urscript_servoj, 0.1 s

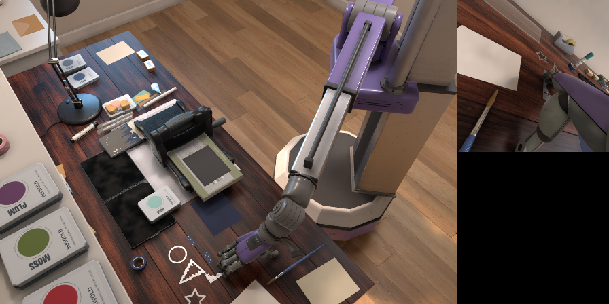R joints -73 80 274 -28 -55 54, 354 779 -7, -2 -1 -100, 86 51 -2, 93, tips 14 -37 105, 21 131 99, 4 133 102, -13 132 99, -32 124 77. Torso joints 580. Camera 339 1228 1084, 10 -61 -78, -99 -16 -1
servoj([-1.2696, 1.3947, 0.274, -0.4941, -0.9650, 0.9351])
rq_move(0)
set_thumb([0.014, -0.037, 0.105])
set_index([0.021, 0.131, 0.099])
set_middle([0.004, 0.133, 0.102])
set_ring([-0.013, 0.132, 0.099])
set_little([-0.032, 0.124, 0.077])
set_torso([0.580])

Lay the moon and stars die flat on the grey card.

servoj([-1.2685, 1.3957, 0.275, -0.4875, -0.9691, 0.9306])
set_thumb([0.014, -0.036, 0.105])
set_index([0.021, 0.130, 0.099])
set_middle([0.004, 0.132, 0.103])
set_ring([-0.013, 0.133, 0.099])
